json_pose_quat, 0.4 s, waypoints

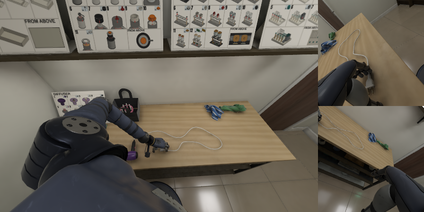R 313 -482 282, 0 0 -100, 87 50 0, 96, tips 15 -12 123, 21 106 124, 4 106 125, -13 107 122, -28 104 102. L 339 207 19, -6 -5 -100, -70 72 0, 80, tips 15 1 124, 21 -94 126, 4 -95 125, -13 -95 121, -28 -96 107. Base. Head 37 49. Camera 112 47 846, 53 40 -75, 61 -80 0
{"right": {"position": [0.313, -0.482, 0.282], "rotation": [0.001, 0.500, 0.866, -0.001], "gripper": 0.096, "thumb": [0.015, -0.012, 0.123], "index": [0.021, 0.106, 0.124], "middle": [0.004, 0.106, 0.125], "ring": [-0.013, 0.107, 0.122], "little": [-0.028, 0.104, 0.102]}, "left": {"position": [0.339, 0.207, 0.019], "rotation": [0.037, 0.375, -0.926, 0.015], "gripper": 0.080, "thumb": [0.015, 0.001, 0.124], "index": [0.021, -0.094, 0.126], "middle": [0.004, -0.095, 0.125], "ring": [-0.013, -0.095, 0.121], "little": [-0.028, -0.096, 0.107]}, "base": [0.000, 0.000, 0.000], "head": [0.650, 0.851]}

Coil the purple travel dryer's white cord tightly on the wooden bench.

{"left": {"position": [0.339, 0.207, 0.015], "thumb": [0.015, 0.000, 0.124]}}
